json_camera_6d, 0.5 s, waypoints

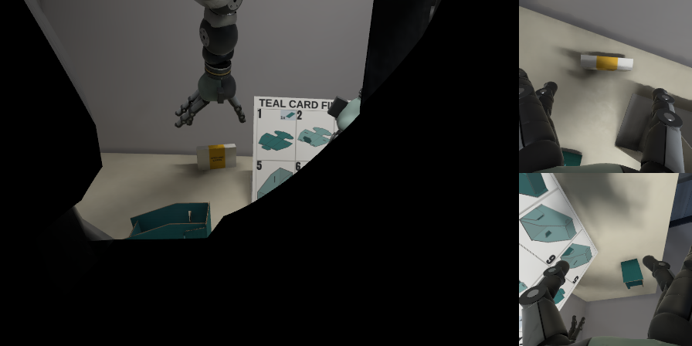R 131 -4 467, -38 75 54, -20 50 -84, 102, tips 0 -60 145, 23 103 129, 0 59 146, -23 102 129. L -122 -151 670, -17 56 81, 95 -11 28, 126, tips 0 76 145, 23 -99 132, 0 -74 146, -23 -102 129. Base. Camera 409, 6 -86 -52
{"right": {"position": [0.131, -0.004, 0.467], "rotation": [0.903, 0.427, 0.045, -0.197, 0.504, -0.841], "gripper": 0.102, "thumb": [0.000, -0.060, 0.145], "index": [0.023, 0.103, 0.129], "middle": [0.000, 0.059, 0.146], "ring": [-0.023, 0.102, 0.129]}, "left": {"position": [-0.122, -0.151, 0.670], "rotation": [-0.245, -0.822, 0.514, 0.954, -0.111, 0.277], "gripper": 0.126, "thumb": [0.000, 0.076, 0.145], "index": [0.023, -0.099, 0.132], "middle": [0.000, -0.074, 0.146], "ring": [-0.023, -0.102, 0.129]}, "base": [0.000, 0.000, 0.000]}

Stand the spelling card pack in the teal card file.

{"right": {"position": [0.131, -0.004, 0.467], "rotation": [0.903, 0.427, 0.044, -0.197, 0.504, -0.841], "gripper": 0.102, "thumb": [0.000, -0.061, 0.145], "index": [0.023, 0.103, 0.129], "middle": [0.000, 0.059, 0.147], "ring": [-0.023, 0.102, 0.130]}, "left": {"position": [-0.137, -0.113, 0.753], "rotation": [-0.250, -0.822, 0.511, 0.951, -0.111, 0.287], "gripper": 0.126, "thumb": [0.000, 0.076, 0.145], "index": [0.023, -0.102, 0.129], "middle": [0.000, -0.073, 0.147], "ring": [-0.023, -0.103, 0.129]}, "base": [0.000, 0.000, -0.001]}
